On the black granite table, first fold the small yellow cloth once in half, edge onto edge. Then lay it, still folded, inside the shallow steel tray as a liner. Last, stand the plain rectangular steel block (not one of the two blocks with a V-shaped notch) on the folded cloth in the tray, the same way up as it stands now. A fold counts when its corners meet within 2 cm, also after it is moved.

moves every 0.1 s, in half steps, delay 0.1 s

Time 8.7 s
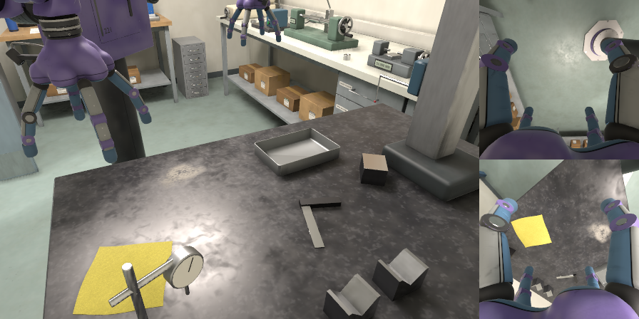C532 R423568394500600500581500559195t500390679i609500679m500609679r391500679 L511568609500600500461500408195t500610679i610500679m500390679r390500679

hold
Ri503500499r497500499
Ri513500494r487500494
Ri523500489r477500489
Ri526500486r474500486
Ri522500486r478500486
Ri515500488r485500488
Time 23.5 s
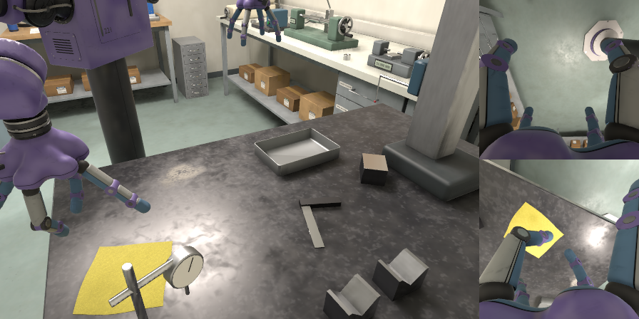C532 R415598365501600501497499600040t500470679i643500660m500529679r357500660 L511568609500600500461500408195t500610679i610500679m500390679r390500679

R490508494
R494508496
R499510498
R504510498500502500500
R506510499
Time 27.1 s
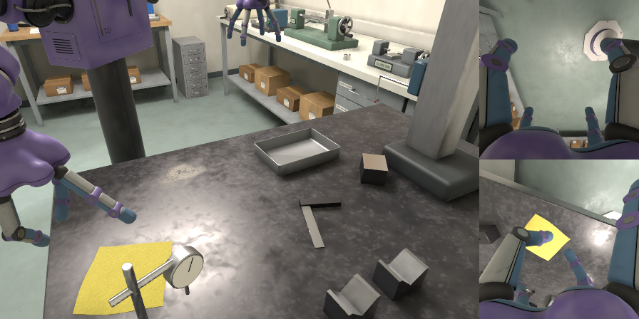C532 R412595355503600501505499600040t500470679i643500660m500529679r357500660 L511568608500600500461500408195t500610679i610500679m500390679r390500679

R486516498503500501500
R491518500503500501500
R495518503503500501500
R499520503503500501500
R508520503
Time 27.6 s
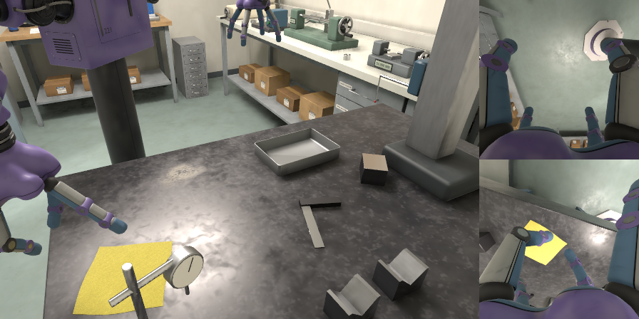C532 R408599355502600504505495600040t500470679i643500660m500529679r357500660 L511568609500600500461500408195t500610679i610500679m500390679r390500679

R518518504501498502500
R529518508502496504500
R531516509501496502500
R534512510500496500500
R539510511500496500500
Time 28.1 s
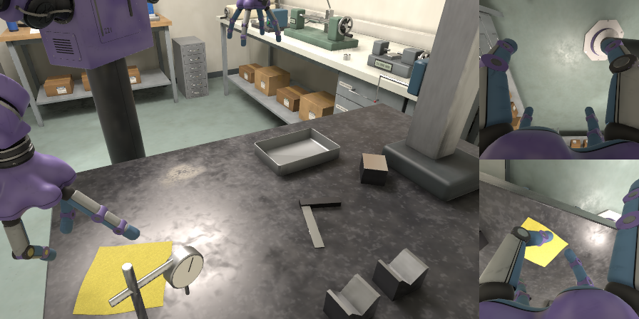C532 R413604357501600506504494600040t500470679i643500660m500529679r357500660 L511568609500600500461500408195t500610679i610500679m500390679r390500679

R547508512498494501500
R551504512497494499500
R555498515497494499500
R560494516496492500500
R567488517493492499500
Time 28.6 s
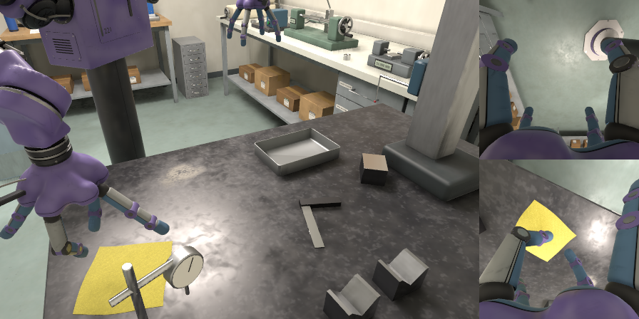C532 R425605360500600504498496600040t500470679i643500660m500529679r357500660 L511568609500600500460500408195t500610679i610500679m500390679r390500679

R568488515493492499500
R562504498
R556526482
R556542474
R557550471
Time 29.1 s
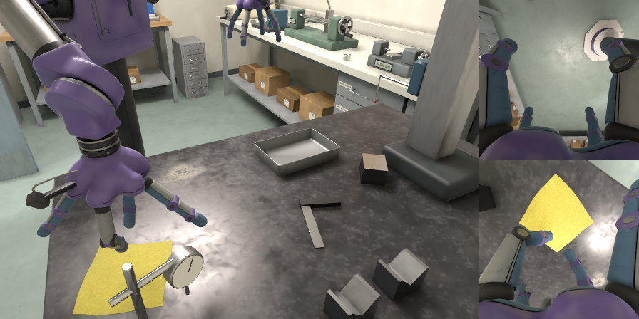C532 R442606361499600500493500600040t500470679i643500660m500529679r357500660 L511568609500600500460500408195t500610679i610500679m500390679r390500679

R547552478
R531552486
R524552490
R527562491
R529566492
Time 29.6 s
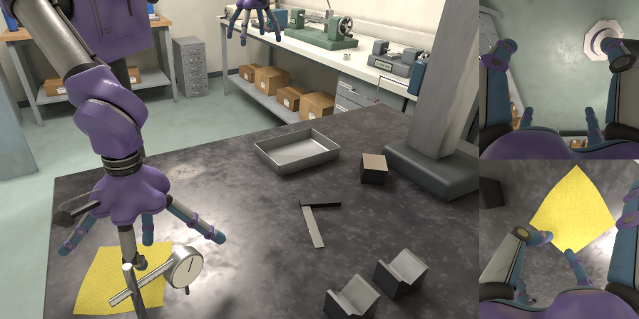C532 R450613358501600495493505600040t500470679i643500660m500529679r357500660 L511568609500600500460500408195t500610679i610500679m500390679r390500679

hold
hold
hold
R500500500500500500500
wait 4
R485486506
R466470513503500501500
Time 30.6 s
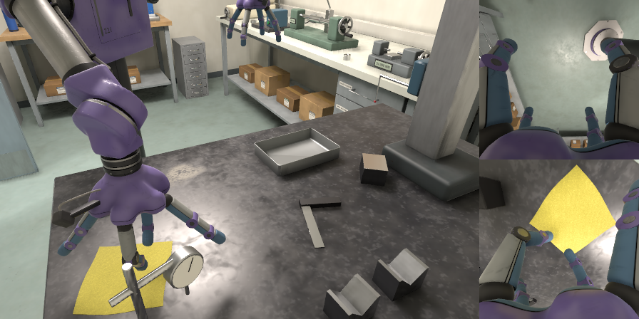C532 R450613358501600495493505600040t500470679i643500660m500529679r357500660 L511568609500600500461500408195t500610679i610500679m500390679r390500679

R453456517
R445450519503500501500
R438442523505500502500
R432440526
R434442525504500503500
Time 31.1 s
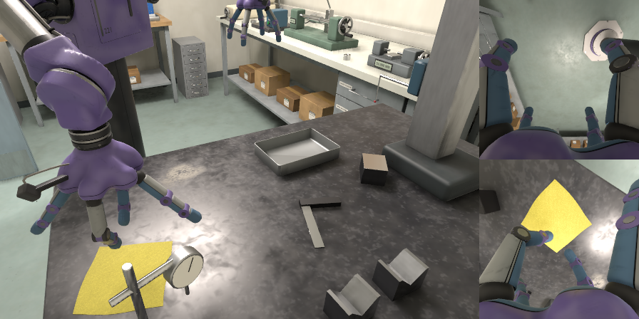C532 R437601362501600497493503600040t500470679i643500660m500529679r357500660 L511568609500600500461500408195t500610679i610500679m500390679r390500679

R439448522505500502500
R448456517
R456464516504500503500
R473478509
hold
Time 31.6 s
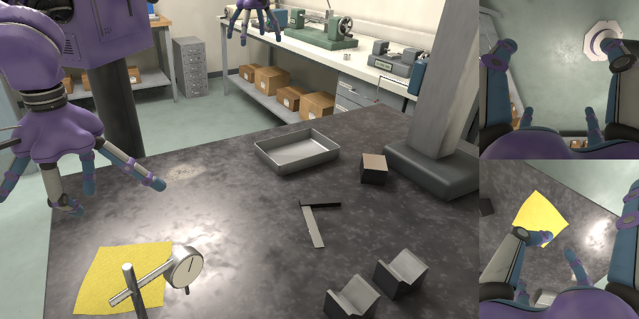C532 R422588368501600499493501600040t500470679i643500660m500529679r357500660 L511568609500600500461500408195t500610679i610500679m500390679r390500679

R496500500
hold
hold
hold
hold
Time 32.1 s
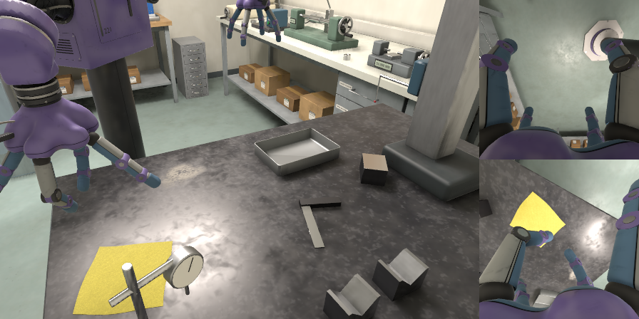C532 R421587368500600500493500600040t500470679i643500660m500529679r357500660 L511568609500600500461500408195t500610679i610500679m500390679r390500679

R499500498
R497500495
R496500493499500498500
R495500491
R494502488499500498500
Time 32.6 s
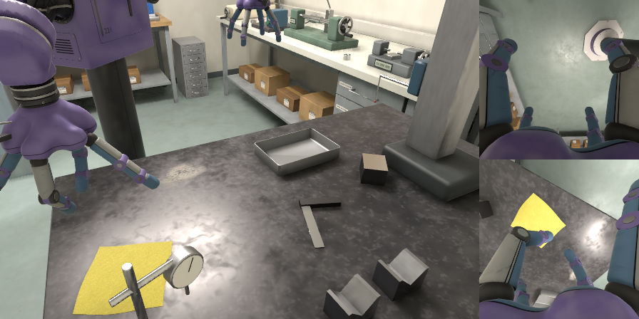C532 R420587367501600500493500600040t500470679i643500660m500529679r357500660 L511568609500600500460500408195t500610679i610500679m500390679r390500679

R492502484499502498500
R492504484498502496500
R491506482496502497500
R492506480496500497500
R492506480498502496500
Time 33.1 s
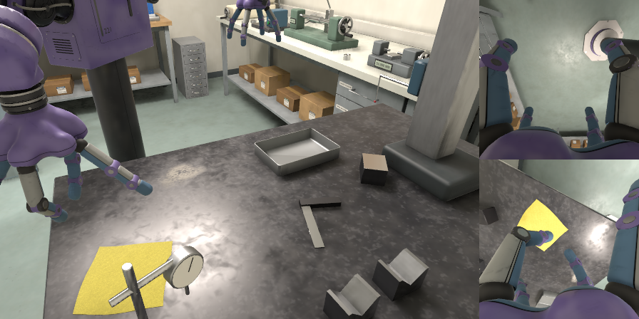C532 R418588363503600498495502600040t500470679i643500660m500529679r357500660 L511568609500600500461500408195t500610679i610500679m500390679r390500679

R492508480498502496500
R494512479495502496500
R494516480495502496500
R497518481498502496500
R500518482496502497500
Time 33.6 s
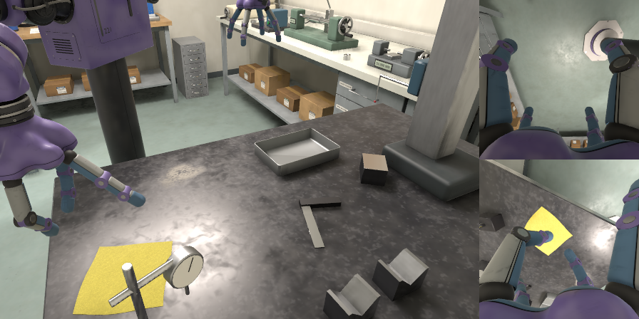C532 R416591357507600496496505600040t500470679i643500660m500529679r357500660 L511568608500600500461500408195t500610679i610500679m500390679r390500679

R503520483496504497500
R505522484498504496500
R511524486498502496500
R517524489496502497500
R520524492496502497500
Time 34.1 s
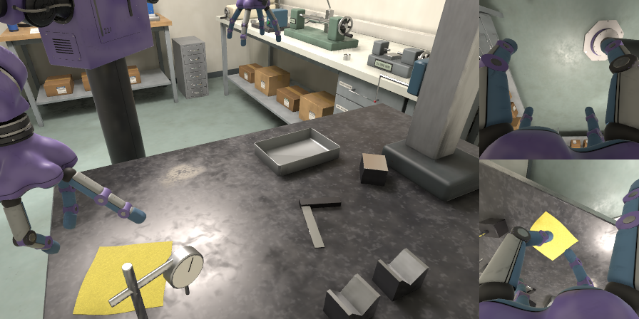C532 R418597353510599493499507600040t500470679i643500660m500529679r357500660 L511568609500600500460500408195t500610679i610500679m500390679r390500679

R523524493498502496500
R529524496498502496500
R537524501
R540524504498500496500
R544520507
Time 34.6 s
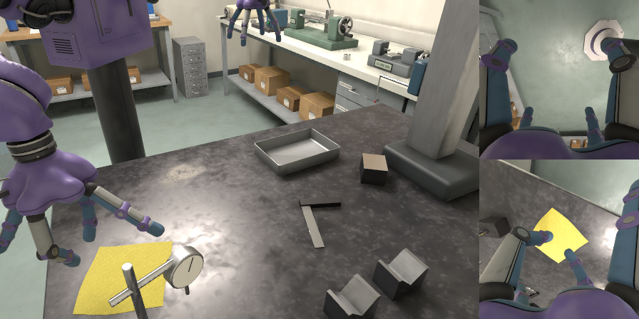C532 R426604352512599491501509600040t500470679i643500660m500529679r357500660 L511568609500600500461500408195t500610679i610500679m500390679r390500679

R546518510
R550514515499500498500
R554512517
R557508518497498499500
R557506520497498499500
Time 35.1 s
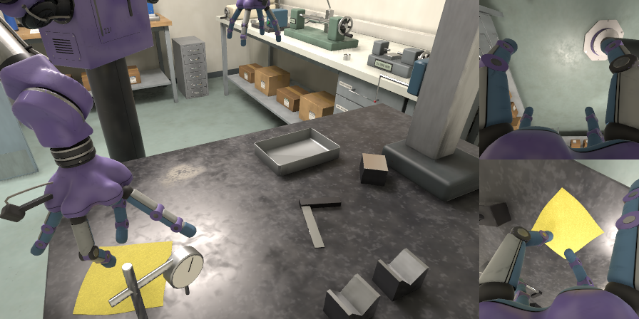C532 R439608356513599491501509600040t500470679i643500660m500529679r357500660 L511568609500600500460500408195t500610679i610500679m500390679r390500679

R557502523497498499500
R555498524497498499500
R555496524499496498500
R555492524499496498500
R553490525497498499500
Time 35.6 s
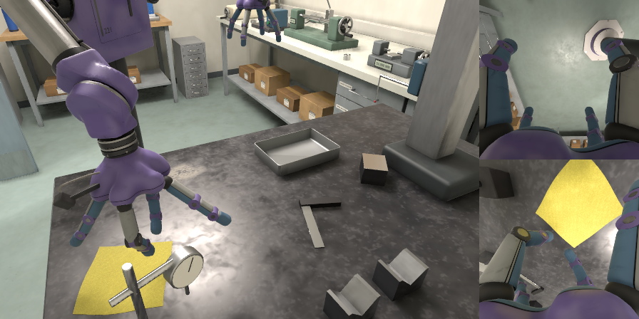C532 R455608362514598489498511599040t500470679i643500660m500529679r357500660 L511568609500600500460500408195t500610679i610500679m500390679r390500679

R551488525497498499500
R546490524498496501500
R540488522
R538486521499498498500
R532488519497498499500
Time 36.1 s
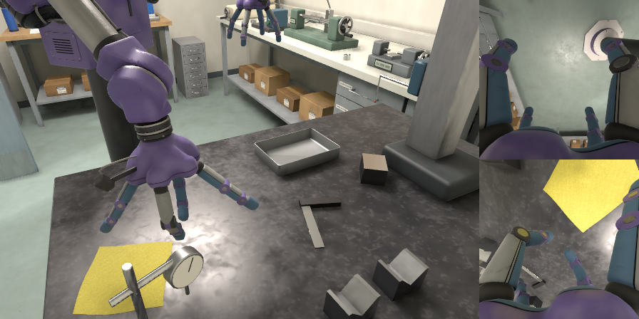C532 R467605368513598487496513599040t500470679i643500660m500529679r357500660 L511568609500600500460500408195t500610679i610500679m500390679r390500679

R526490516
R522490513498498501500
R521492510
R518494509
R520496508
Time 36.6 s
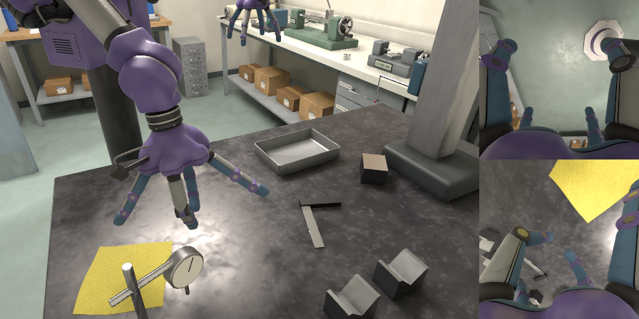C532 R472602372517598487494514599040t500470679i643500660m500529679r357500660 L511568609500600500461500408195t500610679i610500679m500390679r390500679

R514498506
hold
hold
R492494502
R470486499
R448480495496500509500
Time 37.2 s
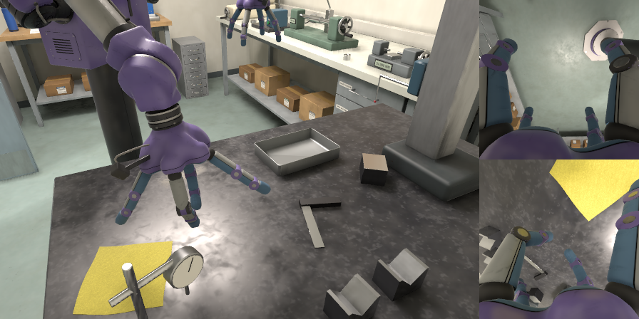C532 R472601372517598487494514599040t500470679i643500660m500529679r357500660 L511568609500600500461500408195t500610679i610500679m500390679r390500679

R428476492
R416474489499500503500
R411472489
R408470491498502505500
R406466492501502506500
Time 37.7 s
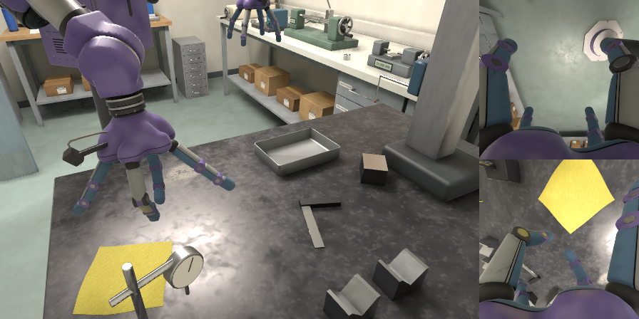C532 R453595370513598485494516598040t500470679i643500660m500529679r357500660 L511568609500600500461500408195t500610679i610500679m500390679r390500679

R411460496506500508500
R414458499512500510500
R419456503513500512500
R423456503514500511500
R435462504514500511500
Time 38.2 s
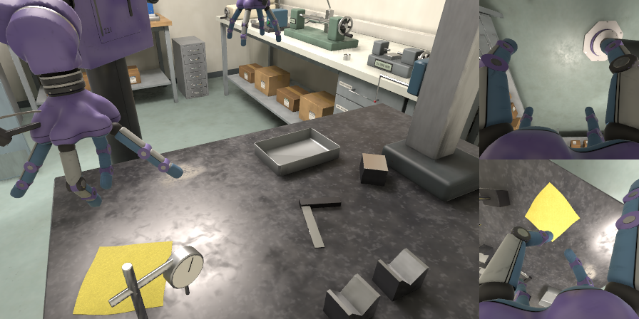C532 R429584369507599490493510599040t500470679i643500660m500529679r357500660 L511568609500600499461500408195t500610679i610500679m500390679r390500679

R444470504512500510500
R457478504509500509500
R472486503
R486492503503500505500
hold
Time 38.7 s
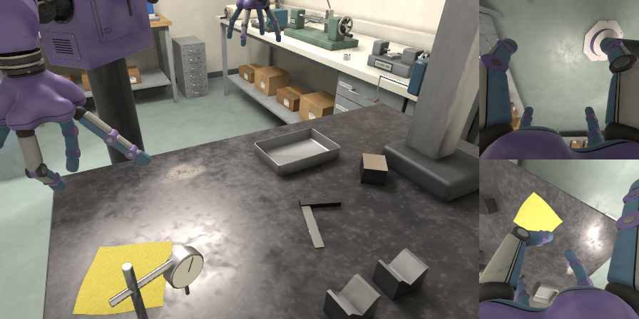C532 R417576370502600499493501600040t500470679i643500660m500529679r357500660 L511568608500600500461500408195t500610679i610500679m500390679r390500679

hold
hold
hold
hold
R499512498
R504522498
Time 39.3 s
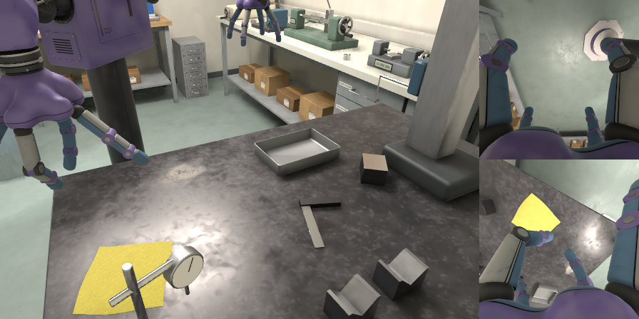C532 R416576371500600499493501600040t500470679i643500660m500529679r357500660 L511568609500600500461500408195t500610679i610500679m500390679r390500679

R504532500
R502540499501500502500
R503546501
R504550500
R504552503
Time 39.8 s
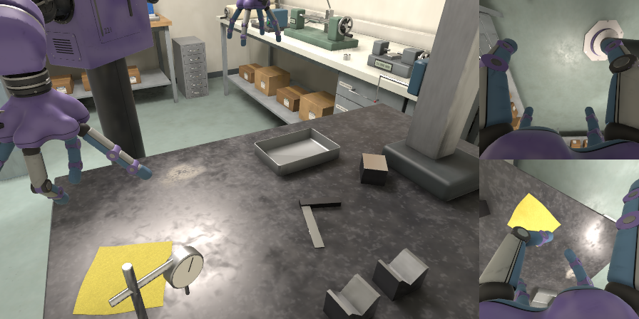C532 R417585370500600500493500600040t500470679i643500660m500529679r357500660 L511568609500600500461500408195t500610679i610500679m500390679r390500679

R500552504
R498548505499500503500
R502542504
R504530495
R505516488499502498500
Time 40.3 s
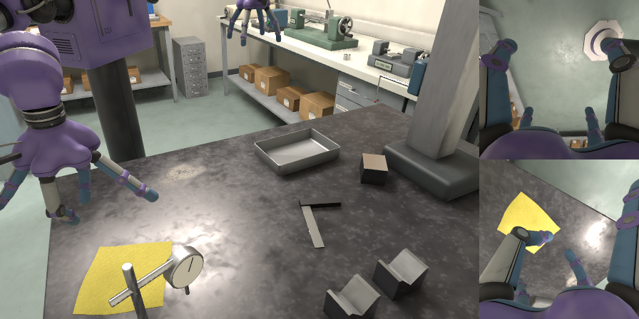C532 R417598371499600500493500600040t500470679i643500660m500529679r357500660 L511568609500600500461500408195t500610679i610500679m500390679r390500679

R513510482
R523510479499502498500
R538512483
R552514487500498500500
R551512494498496501500
